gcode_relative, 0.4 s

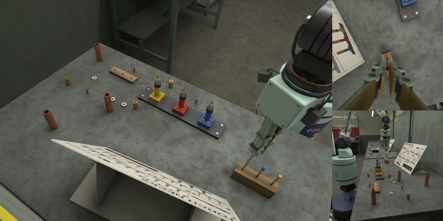R 297 -470 180, 0 0 -100, -34 94 0, 7. Base. Camera 545 -819 699, -62 20 -76, 23 97 6

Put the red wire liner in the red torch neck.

G91 G1 X-32.2 Y-11.0 Z23.3 A0.0 B0.0 C0.0 S0.0
